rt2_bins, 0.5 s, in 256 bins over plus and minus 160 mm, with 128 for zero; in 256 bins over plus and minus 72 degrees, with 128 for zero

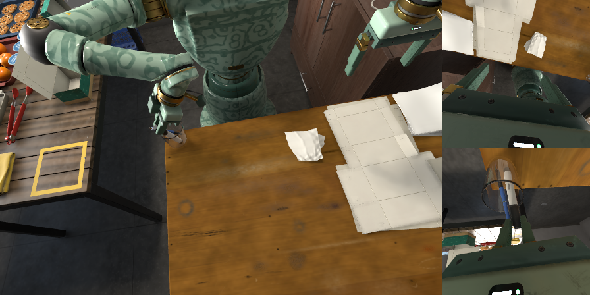R 458 -271 136, 13 -53 -84, 97 24 0, 19. L 502 270 298, 0 0 -100, 0 -100 0, 110. Camera 834 -72 713, -43 -4 -90, 13 99 -11

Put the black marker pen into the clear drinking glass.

0 128 128 127 128 128 128 156 128 128 128 128 128 128 0
